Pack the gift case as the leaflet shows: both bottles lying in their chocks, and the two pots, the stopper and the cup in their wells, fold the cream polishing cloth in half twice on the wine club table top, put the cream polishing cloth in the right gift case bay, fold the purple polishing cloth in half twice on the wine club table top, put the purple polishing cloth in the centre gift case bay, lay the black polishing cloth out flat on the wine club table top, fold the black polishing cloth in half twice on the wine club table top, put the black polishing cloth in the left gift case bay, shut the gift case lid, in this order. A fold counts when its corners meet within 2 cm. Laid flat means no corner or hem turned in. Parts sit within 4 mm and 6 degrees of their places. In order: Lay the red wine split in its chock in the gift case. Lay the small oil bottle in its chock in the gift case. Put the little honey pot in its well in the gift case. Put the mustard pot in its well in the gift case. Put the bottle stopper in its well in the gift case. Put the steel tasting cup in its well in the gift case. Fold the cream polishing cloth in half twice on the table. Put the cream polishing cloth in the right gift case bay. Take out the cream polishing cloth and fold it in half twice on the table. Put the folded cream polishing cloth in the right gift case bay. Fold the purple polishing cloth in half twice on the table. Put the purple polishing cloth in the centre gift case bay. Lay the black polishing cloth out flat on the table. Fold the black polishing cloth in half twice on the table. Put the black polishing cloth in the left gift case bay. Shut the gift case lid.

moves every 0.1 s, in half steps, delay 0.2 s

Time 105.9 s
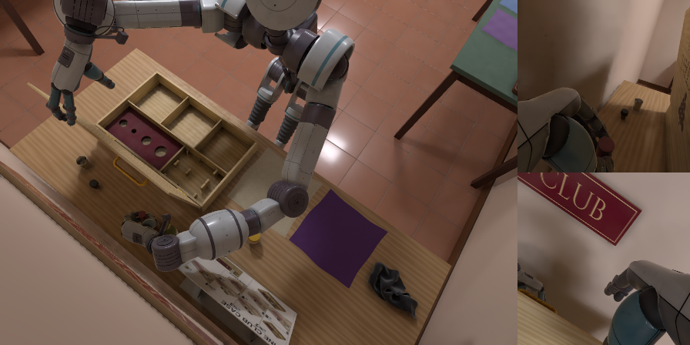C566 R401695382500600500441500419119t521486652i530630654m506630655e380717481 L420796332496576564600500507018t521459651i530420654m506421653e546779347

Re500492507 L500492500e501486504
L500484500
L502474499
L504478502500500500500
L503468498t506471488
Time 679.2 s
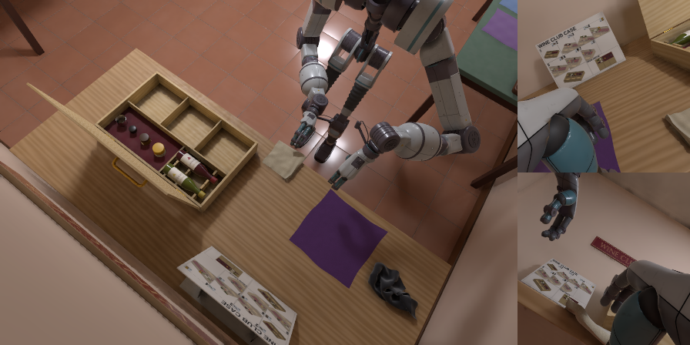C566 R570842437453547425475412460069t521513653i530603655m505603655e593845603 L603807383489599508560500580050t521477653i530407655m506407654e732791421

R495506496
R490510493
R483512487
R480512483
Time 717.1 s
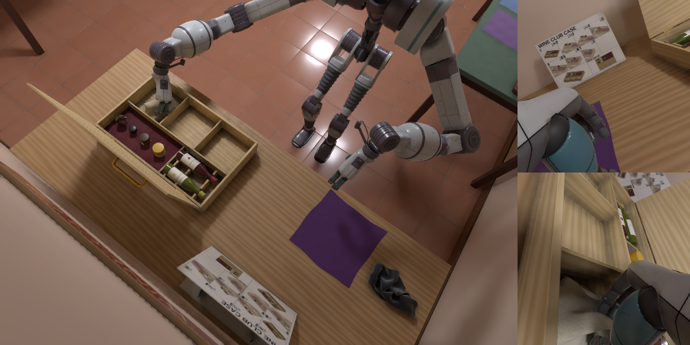C566 R409836475461592494527505404034t521531653i530585654m506585655e497798581 L603807383489599508560500580050t521477653i530407655m506407654e732791421

R496502501499482498500
R496500501499482498500t500499500i500501500m500501500
R496500501499482498500t500498500i500503500m500503500
R496500501497480500500
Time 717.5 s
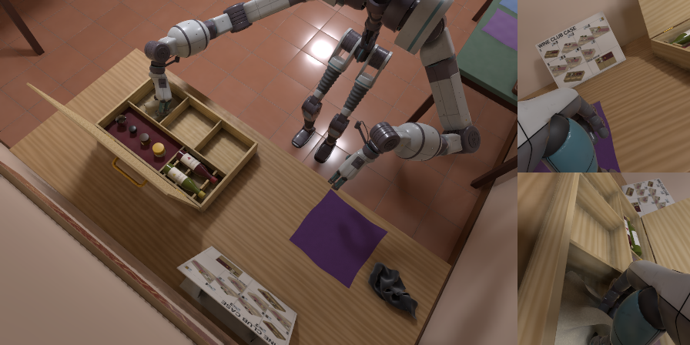C566 R409836475463592487540503408034t521531653i530585654m506585655e496796579 L603807383489599508560500580050t521477653i530407655m506407654e732791421

R496502501499480498500t500498500
R494500499499482498500
R494502499499482498500
R496500501499482498500t500499500
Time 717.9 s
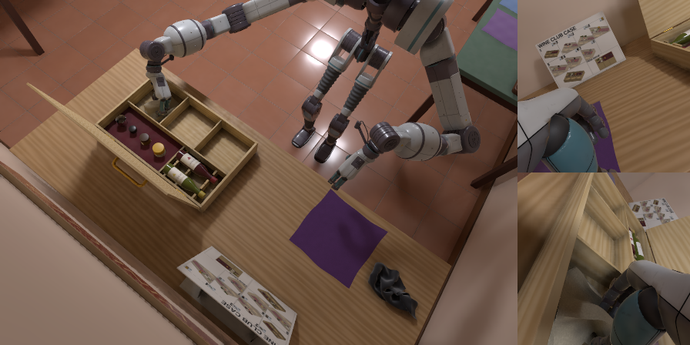C566 R408836475466592481552501415038t521529653i530588654m506588655e494794575 L603807383489599508560500580050t521477653i530407655m506407654e732791421

R496500501500482500500t500497500i500502500m500502500
R494500499500482500500t500499500i500501500m500501500
R494502499500480500500t500496500i500504500m500504500
R494500499499480498500t500499500i500501500m500501500
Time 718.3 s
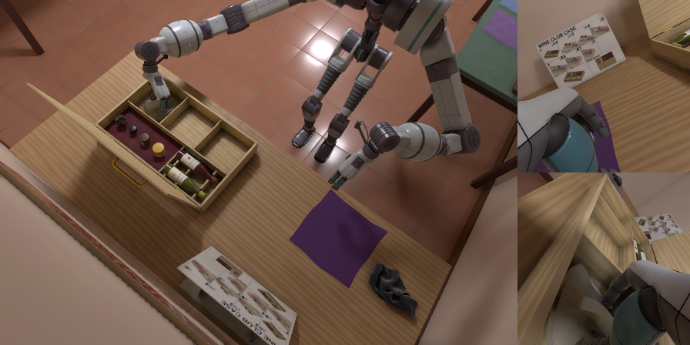C566 R407836475470592475563500422040t521528653i530588654m506588655e493791571 L603807383489599508560500580050t521477653i530407655m506407654e732791421

R493500500500482500500t500496500i500503500m500504500
R491500502500482500500t500499500i500500501m500501500
R491500502502482499500t500496500i500504500m500504500
R493500500502482499500t500499500i500501500m500500499
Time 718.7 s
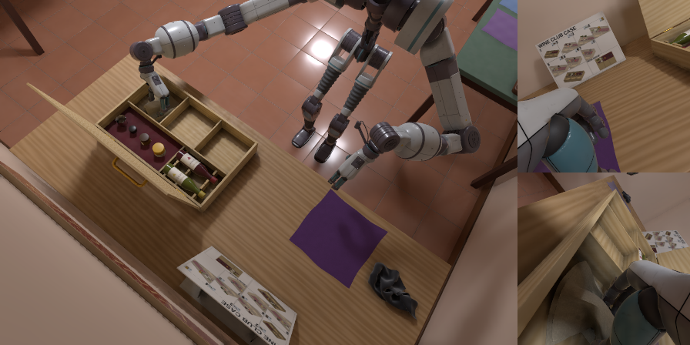C566 R406836474474592471573499432045t521525653i530591654m506591655e490787565 L603807383489599508560500580050t521477653i530407655m506407654e732791421

R493500500501482502500t500496500i500504499m500503500
R494500499501480502500t500499500i500500499m501500500
R493500500503480500500t500496500i500503500m500504500
R493498500503482500500t500499500i500501500m500501500
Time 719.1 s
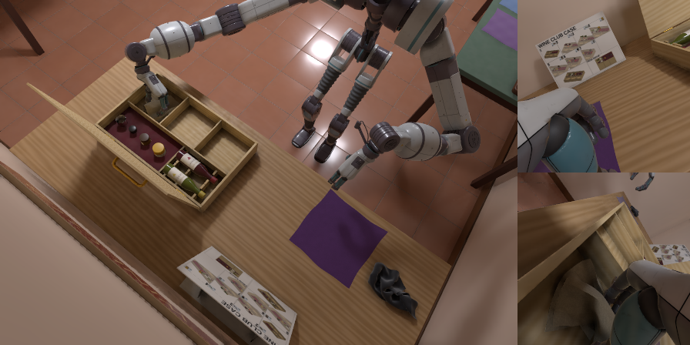C566 R405836474478592467582499442051t521523653i530594655m506593654e488781557 L603807383489599508560500580050t521477653i530407655m506407654e732791421

R490500500500482500500t501496500i500504500m500504500
R490502500500482500500t501499500i500501500m500501500
R493498500503486500500t500496500i500504500m500504500
R498496501503492500500t500494500i500507500m500506500e496412431
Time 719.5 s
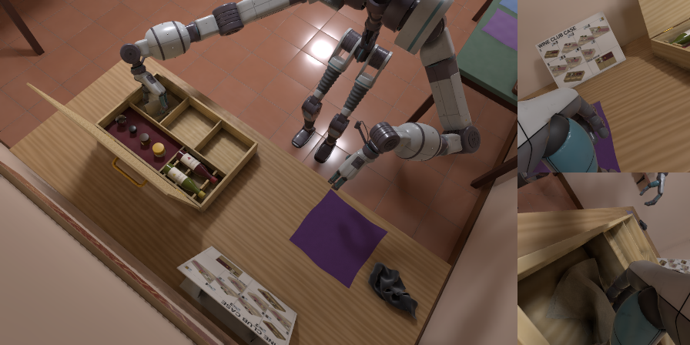C566 R403836475482592465589499454056t521520653i530597654m506596654e486771547 L603807383489599508560500580050t521477653i530407655m506407654e732791421

R501498502503496500500t500491500i500509500m500509500e499436451
Rt500489500i500510500m500511500e499466476
Rt500488500i500510500m500511500e501492494
Re502498499
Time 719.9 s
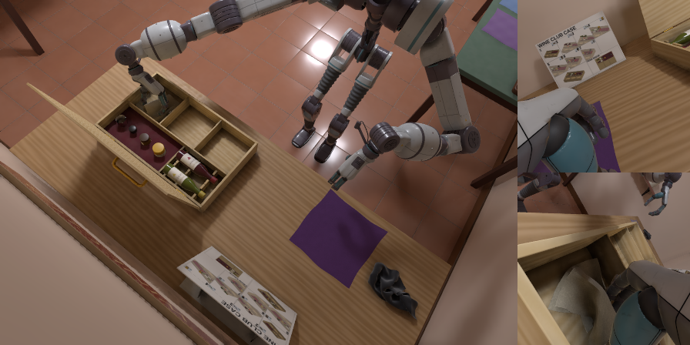C566 R403836475485592463592499461069t521514653i530604654m506603654e484754534 L603807383489599508560500580050t521477653i530407655m506407654e732791421

Re502500499
Re502500499
Re501500502
Re501500502
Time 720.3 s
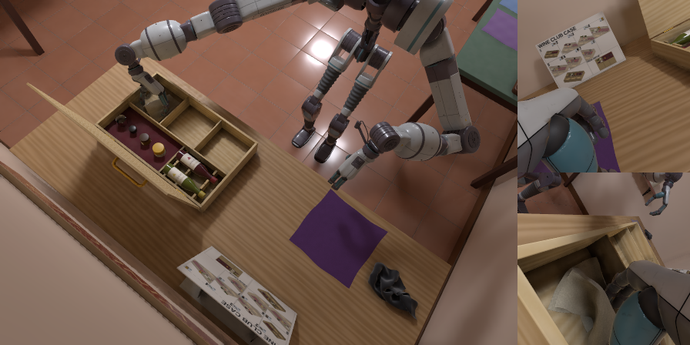C566 R403836475485592464592500461090t521503653i530613654m506613654e484753533 L603807383489599508560500580050t521477653i530407655m506407654e732791421

Re501500502
Re502500499
hold
R497500500
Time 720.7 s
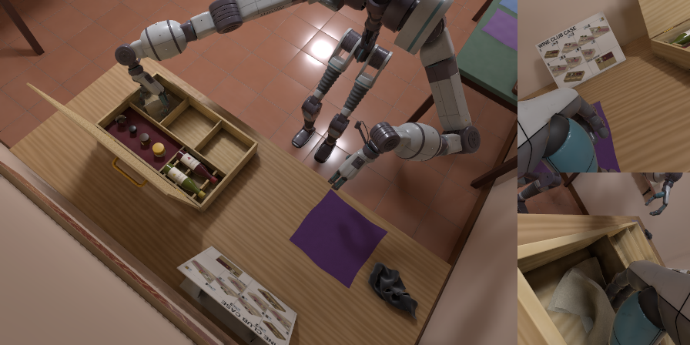C566 R403836475485592464592500461091t521502653i530613654m506613654e484753533 L603807383489599508560500580050t521477653i530407655m506407654e732791421

R496496498500502500500e501556542
R500492503498504501500e504588569
R502488506498504501500e506576565
R502484506498504501500e503544548
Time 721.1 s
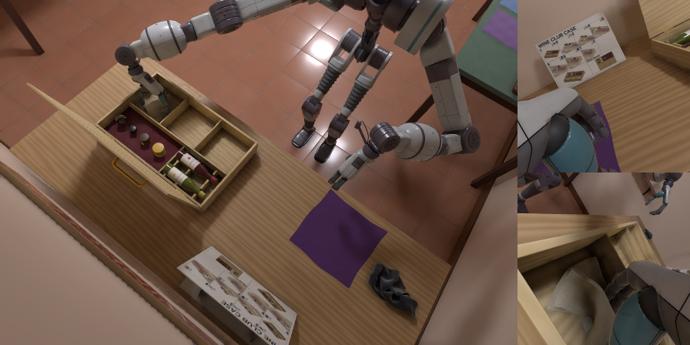C566 R402835474485592465592500460091t521502653i530613654m506613654e484758536 L603807383489599508560500580050t521477653i530407655m506407654e732791421

R503488500497504500500e501524532
R502488499497504500500e502518526
R501490502498504501500e503516520
R501488502498504501500e503514518
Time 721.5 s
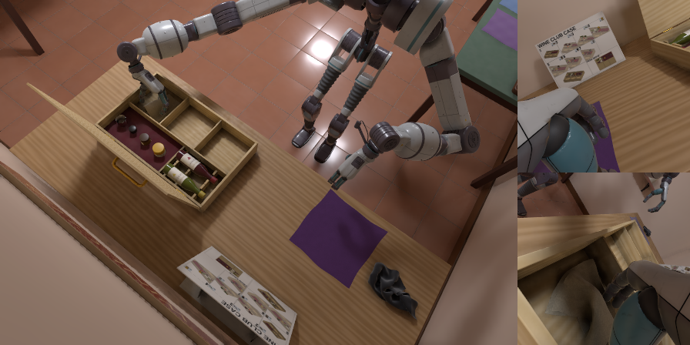C566 R403833475483592465591500457091t521502653i530613654m506613654e485769547 L603807383489599508560500580050t521477653i530407655m506407654e732792421

R500488503497504500500t500502500i500498500m500498500e501512519
R497490502497508500500t500505500i500496500m500499500e500514520
R496490501499512498500t500502500i500498500m500499500
R493490500499516498500t500504500i500496500m500496500
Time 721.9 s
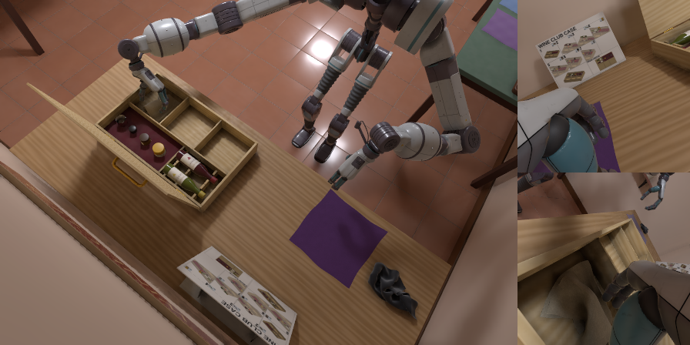C566 R403830476481592464589500455091t521502653i530613654m506613654e485772551 L603807383489599508560500580050t521477653i530407655m506407654e732791421

R494496502500518497500t500508501i500494501
R493498500499518498500t500502500i500498500m500499500
R492498499498518497500t500503500i500496500m500498500
R492500499499516498500t500502500i500496500m500495500
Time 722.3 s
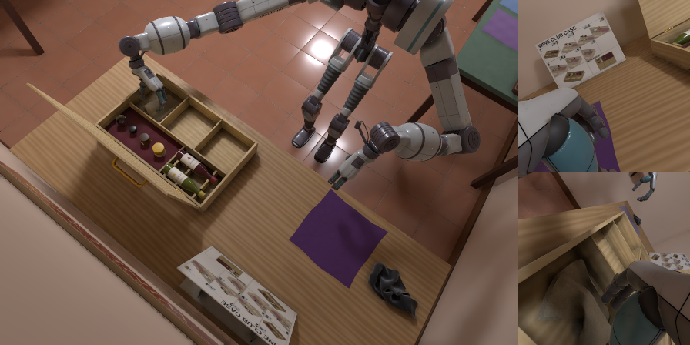C566 R401829476479592466584499446081t521507653i530608654m506610654e486775555 L603807383489599508560500580050t521477653i530407655m506407654e732791421

R494502499500514497500m500495500
R497508500502508499500t500504500m500495500
R497510500502504499500t500506500i500496500m500499500
R497512500503500500500t501515499i500490499m500496499
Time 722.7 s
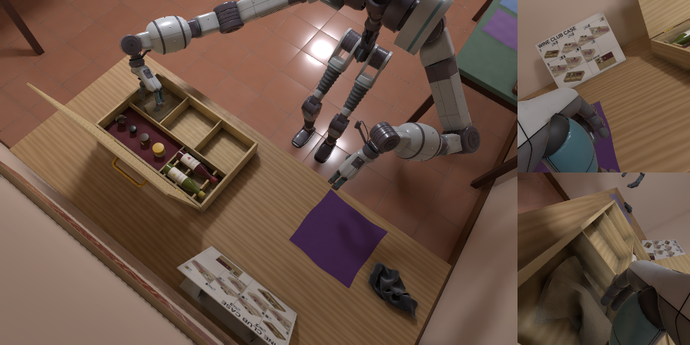C566 R400829476477592469577498436073t521511654i530603655m506605654e486778557 L603807383489599508560500580050t521477653i530407655m506407654e732791421

R499512498503500500500t500500499i500500499m500499500
R498512497t500497500i500503500m500499500
R498510497503502500500
R499510498t500498500i500501500m500498500
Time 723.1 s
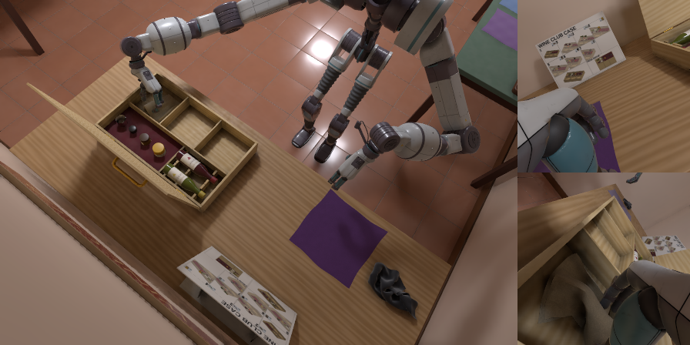C566 R399831476477593471576499435058t522521653i530596654m506602654e486777556 L603807383489599508560500580050t521477653i530407655m506407654e732791421

R500510497i500499500
R499510498502500499500t500501500
hold
hold
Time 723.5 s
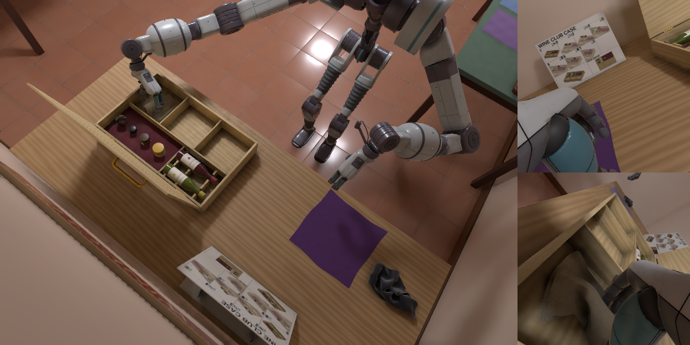C566 R399833475476593472575499434066t521515653i530601654m506601654e487777555 L603807383489599508560500580050t521477653i530407655m506407654e732791421

hold
hold
hold
Rt500501500i500499500m500499500
Rt500504500i500496500m500496500
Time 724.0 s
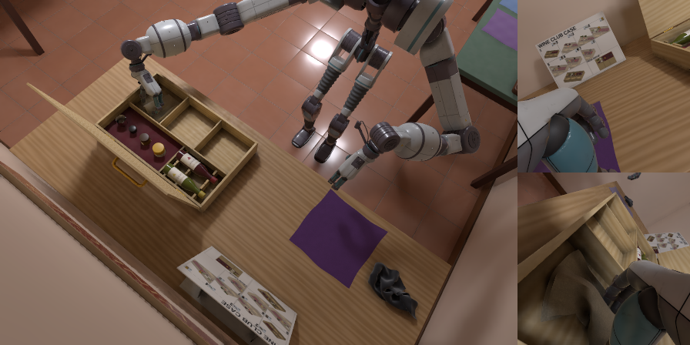C566 R399834475477593473575499434065t522515653i530601654m506601654e486776554 L603807383489599508560500580050t521477653i530407655m506407654e732791421

R502500499t500503500i500498500m500499500
Rt499500500
Rt500502500i500498500m500498500
Rt500503500i500497500m500498500
Rt500501500i500499500m499500500
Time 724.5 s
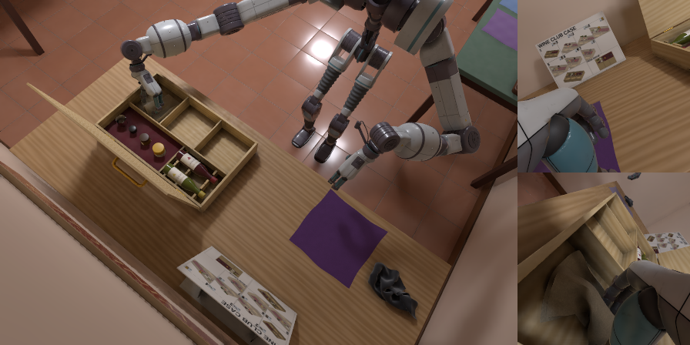C566 R399834475477593473575500434061t521518653i530598654m506599654e486777554 L603807383489599508560500580050t521477653i530407655m506407654e732791421

Rt500501500i500499500m499500500
Ri500499500m500499500
Rt500504500i500496500m500495500
hold
Rt500502500i500499500m501500500
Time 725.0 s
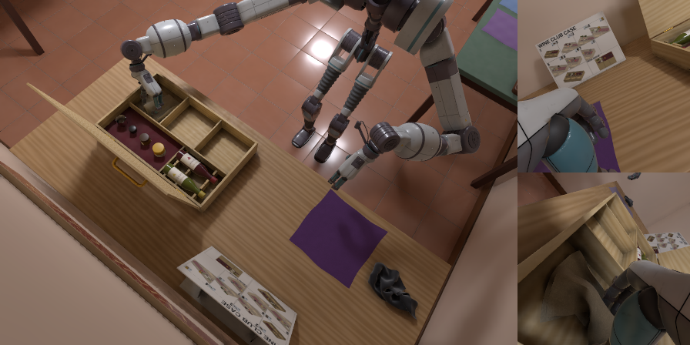C566 R399834475477593473575500434057t522520653i530596655m506597654e486777554 L603807383489599508560500580050t521477653i530407655m506407654e732791421

Ri500499500m501500500
Rt500501500
Rt500505500i500496500m500497500
R502500499t500502500i500498500m499498500
Rt500504500i500496500m499495500
Rt500501500i500499500m499500500
